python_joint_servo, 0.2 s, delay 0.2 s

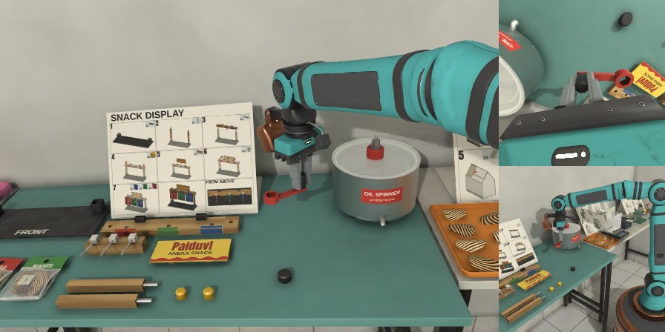R joints -8 3 101 0 76 -15, 682 85 159, 1 1 -100, -38 92 1, 20. Camera -40 381 641, 85 -21 -48, -30 -95 -11
arm.servo_j([-0.133, 0.056, 1.754, 0.008, 1.320, -0.263])
arm.gripper.move(0.020)

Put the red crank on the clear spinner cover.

arm.servo_j([0.023, 0.080, 1.625, 0.004, 1.426, -0.493])
arm.gripper.move(0.000)
